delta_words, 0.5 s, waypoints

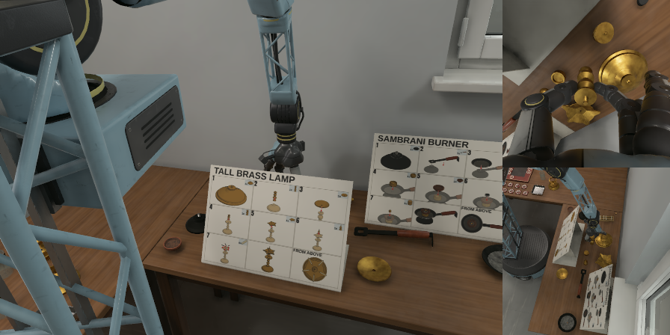R 75 680 1024, 1 100 0, -47 0 88, 25, tips 0 -26 175, 30 107 171, 0 22 178, -30 107 171. Camera 805, -4 50 86, 100 7 0

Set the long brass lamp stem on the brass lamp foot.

R left 11 up 34 away 30 ccw 17 close 15t500525490i500490505m500462480r500490505
